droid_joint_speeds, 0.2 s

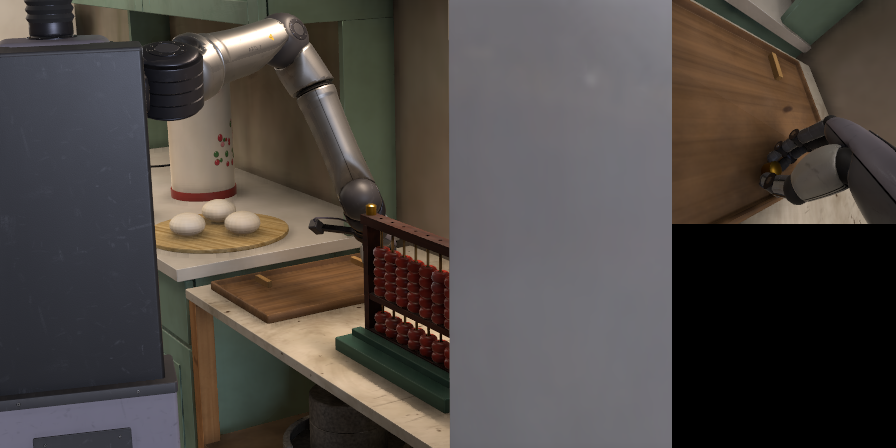R joints 106 42 -39 104 -41 51 35, 262 -516 21, -1 0 -100, 82 -57 0, 11, tips 13 26 105, 20 49 106, 5 49 106, -8 34 55. Torso joints 832. Base. Camera -1583 -54 628, 95 -20 -25, -21 -98 -3

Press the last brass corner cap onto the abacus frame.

[0.00, 0.00, 0.00, 0.00, 0.00, 0.00, 0.00, 1.00, -0.002, -0.003, -0.001, 0.000, -0.007, 0.000, 0.000, 0.005, -0.001, 0.000, 0.000, 0.000, 0.000, 0.000, 0.000, 0.00]
